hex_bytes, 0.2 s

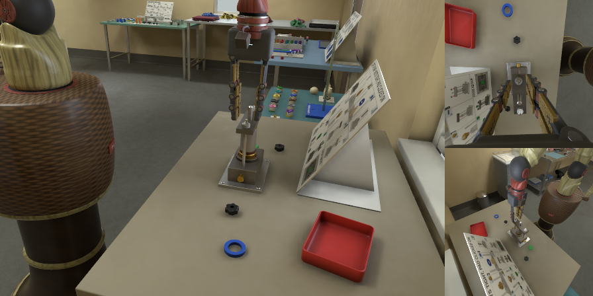R 64 263 729, 0 100 0, -97 0 25, 36. Base. Camera 1263, 1 44 90, 100 -3 0

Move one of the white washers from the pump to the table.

7F4800854800800800BA6800800800
